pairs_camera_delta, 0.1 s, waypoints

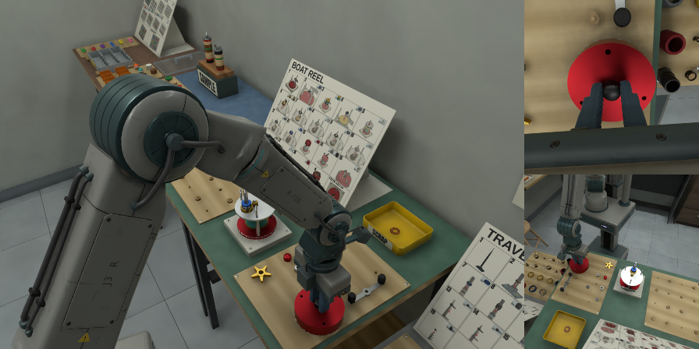R 114 250 796, 5 80 60, 52 50 -70, 19. Camera 731, -5 -79 -61

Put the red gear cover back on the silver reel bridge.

position x=-2 y=-22 z=-17 rotation rx=-0.1 ry=+0.2 rz=+0.2 grip=-19
